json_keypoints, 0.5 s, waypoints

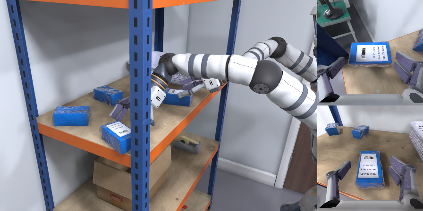R 568 145 1003, 85 25 -46, 28 -96 0, 99. L 593 491 994, 26 65 -72, 93 -37 0, 120. Camera 189 1062 1385, 42 -81 -42, -88 -48 3
{"right": {"points": [465.7, 115.2, 1057.9, 551.6, 202.1, 1003.1, 584.9, 87.9, 1003.1]}, "left": {"points": [561.7, 413.8, 1080.1, 657.8, 465.1, 994.0, 528.3, 517.4, 993.9]}}

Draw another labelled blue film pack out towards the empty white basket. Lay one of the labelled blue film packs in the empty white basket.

{"right": {"points": [479.0, 118.2, 1039.5, 564.9, 205.2, 984.8, 598.2, 91.0, 984.8]}, "left": {"points": [568.2, 426.0, 1062.1, 664.6, 477.2, 976.0, 534.8, 529.7, 975.8]}}
